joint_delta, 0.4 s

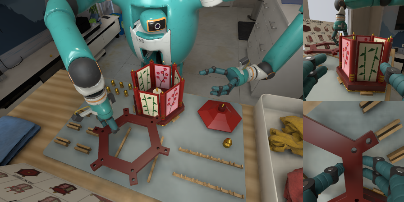R joints 107 21 -98 52 109 -74 170, 573 2 887, 0 0 -100, -50 -87 0, 25, tips 0 -22 145, 12 20 146, -12 20 146. L joints 86 97 -147 115 -132 -72 -89, 302 296 935, 50 -86 0, -86 -50 0, 89, tips 0 54 145, 12 -53 146, -12 -53 147. Torso joints 466. Base. Camera 796 265 1340, -62 -27 -74, -33 94 -7

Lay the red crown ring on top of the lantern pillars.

R572533528514535427499485t500527487i500478492m500478492 L499499500500501500499501t500500500i500499500m500499500 B500500500
